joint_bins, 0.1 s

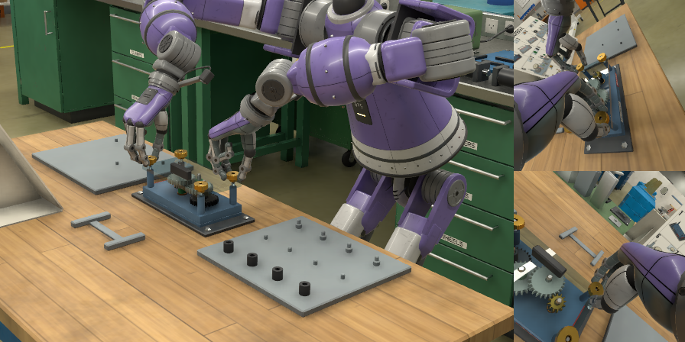R joints 134 39 -112 111 60 -59 73, 553 -88 94, 0 -1 -100, 98 18 0, 17, tips 14 29 124, 24 62 126, 6 60 125, -10 43 56. L joints 137 50 -117 113 107 -39 -17, 474 89 94, 0 1 -100, -34 94 1, 17, tips 15 -30 124, 24 -62 126, 5 -62 125, -10 -42 56. Torso joints 403. Base. Camera 1408 1311 662, -59 -73 -34, -78 63 1

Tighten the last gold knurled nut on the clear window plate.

125 117 130 124 128 105 161 5 128 128 128 128 128 128 128 128 128 128 128 128 110 123 149 112 143 103 85 7 128 128 128 128 128 128 128 128 128 128 128 128 130 128 128 128
